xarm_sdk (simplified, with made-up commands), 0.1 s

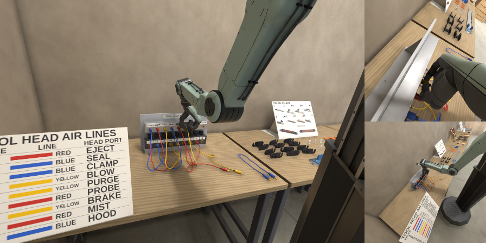R 461 -407 141, 34 14 -93, -71 -61 -35, 0, tips 22 44 128, 24 68 131, 8 54 76, -13 52 67. Base. Camera 103 386 491, 41 -85 -32, -89 -45 6
arm.set_servo_cartesian([460.8, -406.9, 140.9, -159.4, -6.3, -51.8])
arm.set_gripper_position(0)
arm.move_thumb(21.6, 43.5, 127.7)
arm.move_index(24.4, 68.3, 130.8)
arm.move_middle(8.2, 53.7, 76.3)
arm.move_ring(-13.3, 51.9, 67.5)
base.move(0.0, 0.0, 0.0)

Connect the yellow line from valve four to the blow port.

arm.set_servo_cartesian([469.3, -412.3, 141.9, -159.4, -6.6, -51.5])
arm.move_thumb(26.1, 60.6, 118.4)
arm.move_index(28.5, 48.9, 119.2)
arm.move_middle(8.2, 53.8, 76.2)
arm.move_ring(-13.3, 52.0, 67.4)
